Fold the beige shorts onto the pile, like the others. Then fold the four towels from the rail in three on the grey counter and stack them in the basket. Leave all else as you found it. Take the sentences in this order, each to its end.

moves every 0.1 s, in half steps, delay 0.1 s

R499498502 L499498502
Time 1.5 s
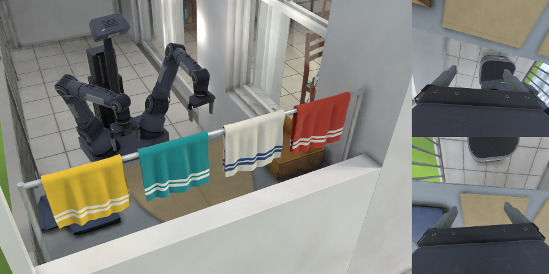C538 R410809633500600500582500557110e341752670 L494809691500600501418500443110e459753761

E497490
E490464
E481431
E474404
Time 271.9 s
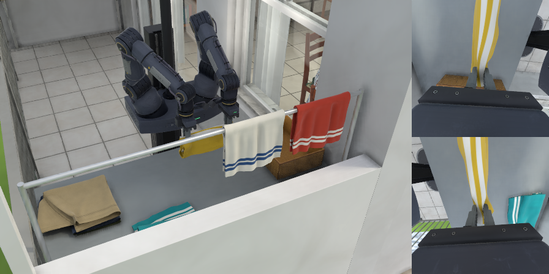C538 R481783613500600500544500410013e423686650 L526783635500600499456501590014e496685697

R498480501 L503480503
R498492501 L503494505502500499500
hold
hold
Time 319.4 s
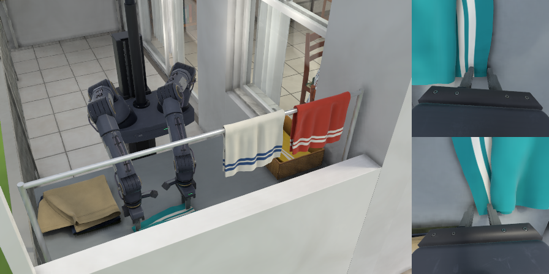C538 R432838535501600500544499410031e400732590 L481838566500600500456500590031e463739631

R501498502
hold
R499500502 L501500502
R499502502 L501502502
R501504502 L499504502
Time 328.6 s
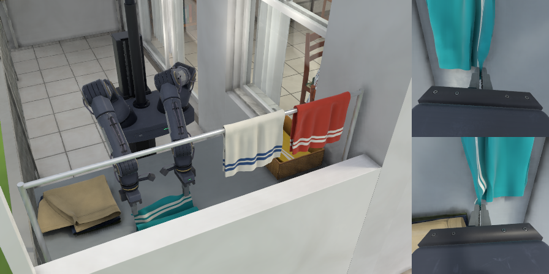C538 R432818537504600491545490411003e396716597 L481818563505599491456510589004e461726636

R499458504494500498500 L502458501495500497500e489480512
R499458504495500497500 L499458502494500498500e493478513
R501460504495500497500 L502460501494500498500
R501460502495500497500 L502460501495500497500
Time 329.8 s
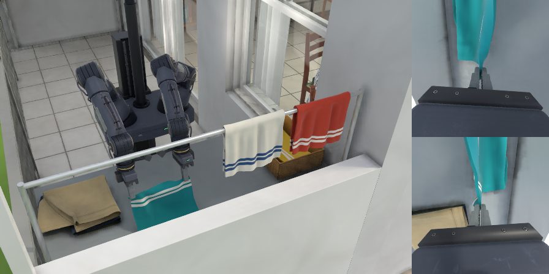C538 R432798537509598482544480412003e391702607 L482798562509598482457520588004e457712644

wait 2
R499498502
R499492502498500499500 L501492502498500499500
R502482501494500498500 L501482502494500498500
R502472501492500498500 L501472502493500496500
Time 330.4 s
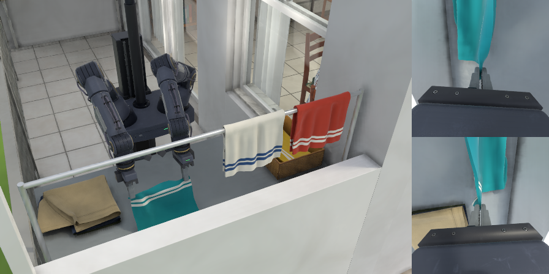C538 R432796537510598481544479413003e390701608 L482796562510598481457522587004e457711645

R502468501492500498500 L502468501493500496500
R502468501495500497500 L502468499495500497500
R502466501495500497500 L502466501495500497500
R502462501492500498500 L502464501492500498500
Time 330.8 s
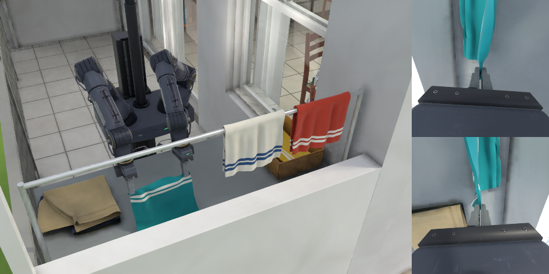C538 R432790537512597477543474414003e389699610 L482791562512597477457526587004e456709647

R501462502490500497500 L502462501490500497500e492486514
R504462501491500496500 L504462501491500496500e490488514
R502460501493500496500 L502458501491500496500e492486514
R504458501493500496500 L504458501491500496500e495484513
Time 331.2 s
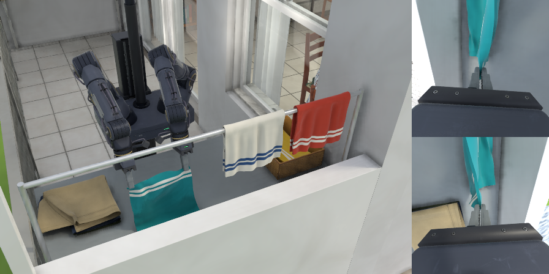C538 R432783536514595471543468415003e387695614 L482782561514595471458532585004e454705651

R504458501491500496500 L504458501491500496500e494484515
R504456499489500495500 L504456499491500496500
R502454499491502496500 L504456501491500496500
R504454501491500496500 L504454501489500495500
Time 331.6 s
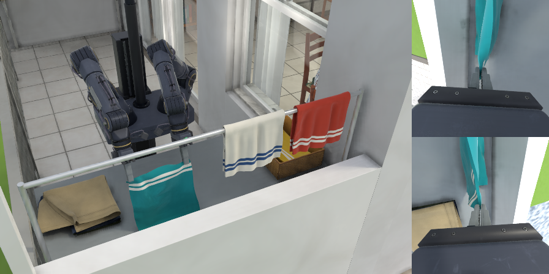C538 R433772535517592464541460418003e384691619 L483772560518592464459540582004e453700656

R504452501489500495500 L504452501489500495500
R504452501489500495500 L504452499489500495500
R504452499489500495500 L504452499489500495500
R504450499489500495500e484492514 L504450499489500495500
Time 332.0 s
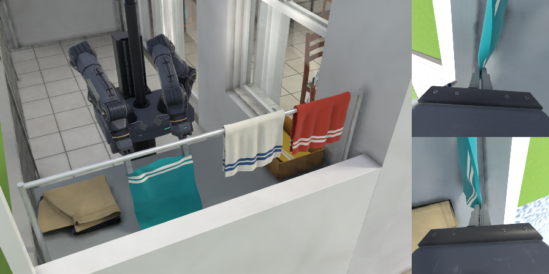C538 R434762535521588457539452421003e381688624 L484762560521588457461547579004e452696660

R504448501489500495500 L504448501487500495500
R504448501487500495500 L506450502487500493500
R508446502487500493500 L508448502487500493500e489490518
R508448502487500495500 L508448502487500495500e490492516
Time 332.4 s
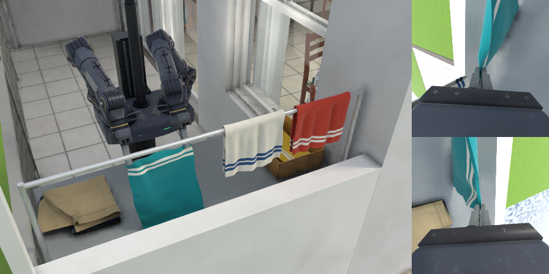C538 R435751535525583450537444426003e378685628 L485751560525583450463556574004e451693665

R508448500487500495500 L506448500487500495500e494490517
R508448502487500495500 L508448502487500495500
R510448503489500495500 L510446503487500495500
R510450503489500495500 L509452504489500495500
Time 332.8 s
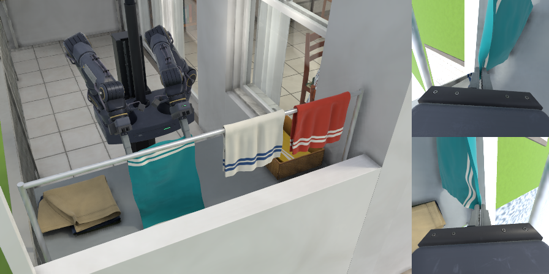C538 R436740534528577443534436431003e376683632 L486740559528577443466564569004e450691669

R510450503491500496500 L510452503491498496500
R511450505491500496500 L512450503491498496500
R515448506491500496500 L515448506491500496500
R518446509491500496500 L520446509491500496500
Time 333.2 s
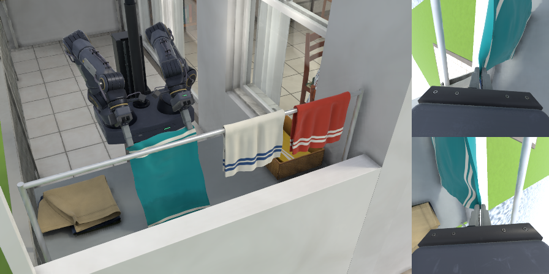C538 R439729535530572438532431436003e375682635 L489730560531572438468569565004e451688672

R522448510493500496500 L522448510491500496500
R526450511493500496500 L526450511491500496500
R528456513493500496500 L528456513493500496500
R529464514 L528462513e510494509
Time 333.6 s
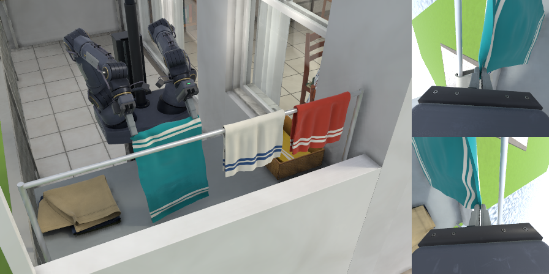C538 R443720536532568434530427439003e375682636 L493720561532568434470573561004e453686675

R528474513496500499500 L528474513496500499500e509496504
R528484513 L529484514
R529490516 L529490516
R529494516 L529494516
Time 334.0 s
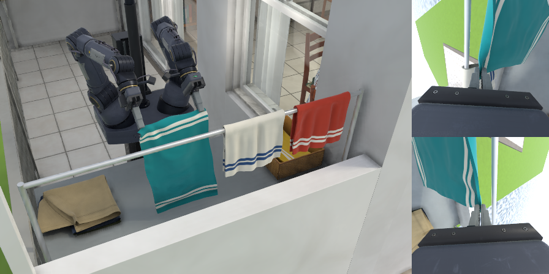C538 R449716539533567433530425440003e378681637 L499716564533567433470575560004e456685677

R531494516 L531496516
R533496517 L533496517
R535496517 L533496517
R533496517 L535496517
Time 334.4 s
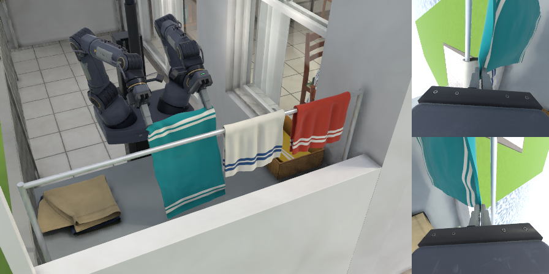C538 R457715542533567433530425440003e382681637 L507715567533567433470574560004e460683680

R533496517 L535496517
R533498517 L533496517
R533496517 L531498516
R531496514 L531498516
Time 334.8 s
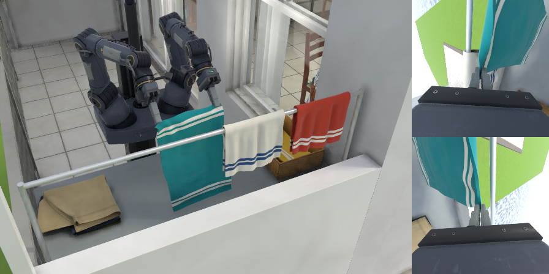C538 R464715545533567433530425440003e386682637 L514715570533567433470574560004e465682682

R531498516 L531498516
R522498512 L522498512
R511498507 L509498506
hold
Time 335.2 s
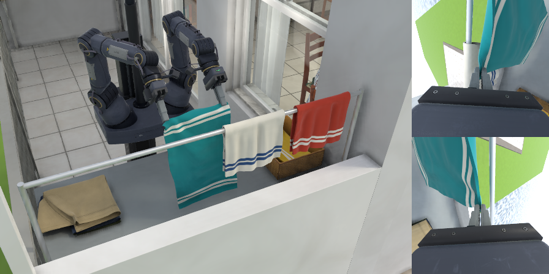C538 R469715547533567433530425441003e389682636 L519715572533567433470574560004e467681683

hold
hold
hold
hold
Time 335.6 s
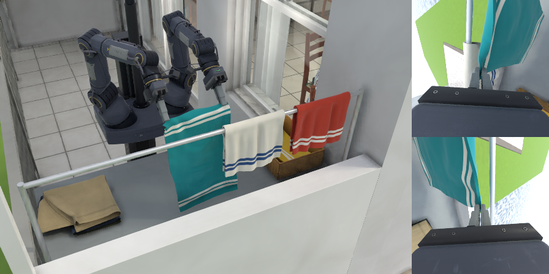C538 R469715547533567433530425441003e389682636 L519715572533567433470574560004e467681683

hold
L497496503
hold
hold
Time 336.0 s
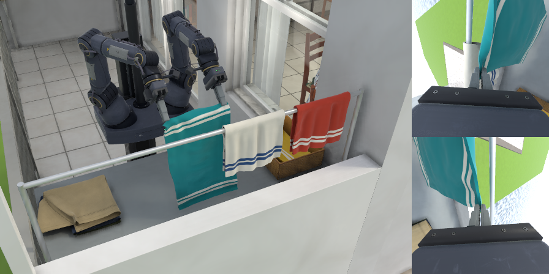C538 R469715547533567433530425440003e389682636 L519714572533567433470574560004e467681683

L499498502
hold
hold
hold
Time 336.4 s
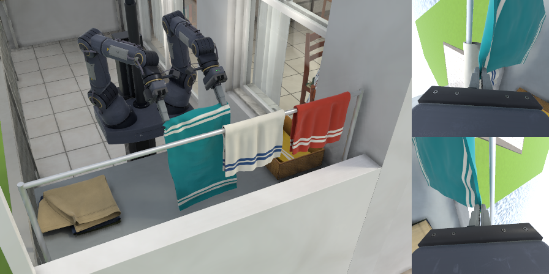C538 R469715547533567433530425440003e389682636 L519714572533567433470574560004e467681683

hold
hold
hold
hold
